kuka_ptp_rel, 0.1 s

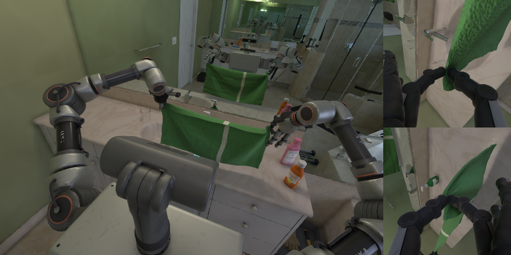R joints 103 51 -71 84 -88 78 15, 668 -259 367, 58 33 -74, -72 -22 -66, 0, tips 0 -8 145, 23 78 145, 0 7 147, -23 78 145. L joints 128 45 -104 89 -99 81 -126, 667 297 367, 65 17 -74, -73 -13 -67, 0, tips 0 9 145, 23 -84 143, 0 -9 148, -23 -78 145. Torso joints 700. Base. Camera -83 -101 795, 78 24 -57, 34 -94 7

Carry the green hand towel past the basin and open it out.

L: GRIP(0.0)
